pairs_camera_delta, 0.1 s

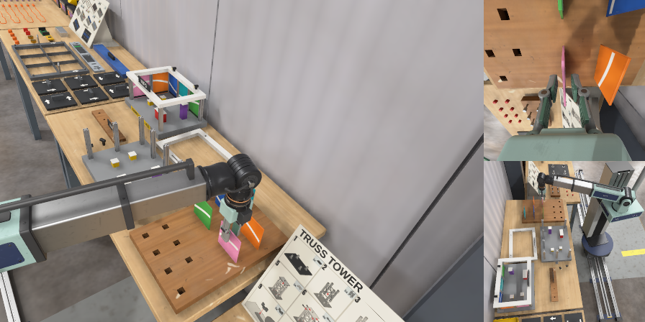R -32 204 908, -15 77 61, 78 -29 56, 24. Base. Camera 805, 15 -78 -61

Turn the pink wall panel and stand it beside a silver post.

position x=-2 y=+9 z=+7 | base forward=+0 left=+0 turn_left=+0.0
